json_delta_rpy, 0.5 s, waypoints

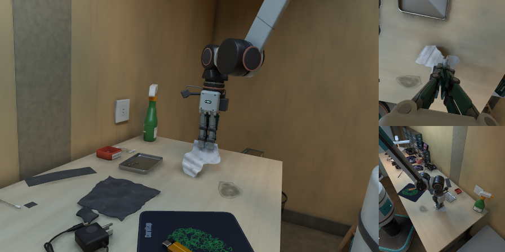R 606 44 85, 0 0 -100, 71 -70 0, 4. Camera -51 430 296, 88 -43 -21, -42 -90 10

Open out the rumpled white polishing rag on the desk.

{"arm": {"position": {"x": 35.4, "y": -46.0, "z": 13.5}, "rotation": {"roll": -0.1, "pitch": -0.2, "yaw": 0.0}, "grip": 0.00}}
